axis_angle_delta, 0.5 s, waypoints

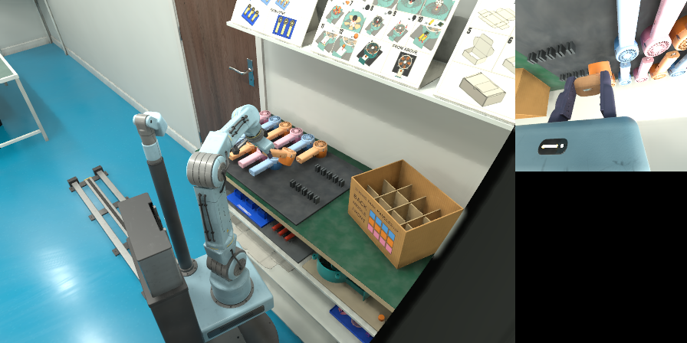R 354 251 179, 34 8 -94, -18 98 2, 35. Base. Camera -178 -881 1085, 32 71 -63, 89 -46 -7

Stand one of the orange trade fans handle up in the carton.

position: 0.0 -6.5 6.5; rotation: 0.09 0.66 -0.75 32.3; gripper: 0.0
base: 0.0 0.0 0.0
